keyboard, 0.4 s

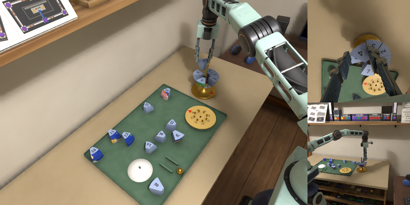R 228 618 906, 0 100 0, 98 0 -22, 44. Base. Camera 791, -2 72 70, 100 3 0

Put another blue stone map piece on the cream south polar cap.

> d1 f16 s3 k1 e1 x10
